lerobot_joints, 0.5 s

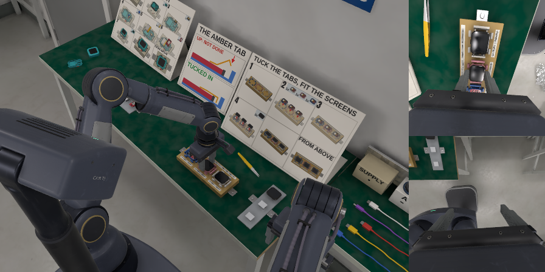R joints -22 -11 -8 107 -21 90 16, 301 -255 284, 0 0 -100, 0 -100 0, 110. L joints 5 41 17 95 -38 56 -60, 496 161 42, 0 0 -100, -100 7 0, 35. Torso joints 456. Camera -81 -337 1085, 48 43 -76, 66 -75 0
{"right_j1.pos": -21.8, "right_j2.pos": -11.1, "right_j3.pos": -7.6, "right_j4.pos": 106.7, "right_j5.pos": -20.9, "right_j6.pos": 89.6, "right_j7.pos": 15.5, "right_grip.pos": 100, "left_j1.pos": 4.6, "left_j2.pos": 40.9, "left_j3.pos": 17.4, "left_j4.pos": 94.6, "left_j5.pos": -38.5, "left_j6.pos": 56.0, "left_j7.pos": -60.3, "left_grip.pos": 32, "t1.pos": 455.7}

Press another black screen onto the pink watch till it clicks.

{"right_j1.pos": -21.8, "right_j2.pos": -11.1, "right_j3.pos": -7.6, "right_j4.pos": 106.7, "right_j5.pos": -20.9, "right_j6.pos": 89.6, "right_j7.pos": 15.5, "right_grip.pos": 100, "left_j1.pos": 4.7, "left_j2.pos": 41.0, "left_j3.pos": 17.4, "left_j4.pos": 94.6, "left_j5.pos": -38.5, "left_j6.pos": 56.0, "left_j7.pos": -60.4, "left_grip.pos": 42, "t1.pos": 455.6}
